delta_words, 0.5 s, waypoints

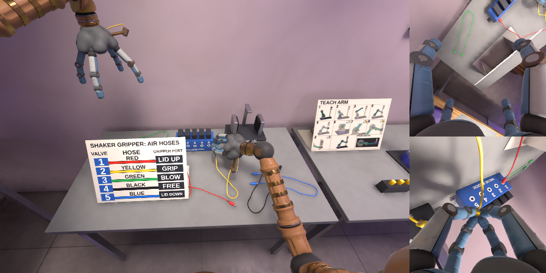R 65 671 634, -62 49 60, -40 -87 30, 10, tips 0 -17 177, 17 4 177, 0 12 175, -12 -1 174. L -361 304 633, 0 100 0, 100 0 4, 195, tips 0 110 179, 110 0 179, 0 -110 179, -110 0 179. Base. Camera 780, 0 70 72, 100 0 0

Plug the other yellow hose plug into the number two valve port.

R right 10 up 1 away 42 tipnear 2 cw 6 tipleft 8 close 10t500505498i491496495m500498499r502501499 L right 0 tipaway 0 B500500500
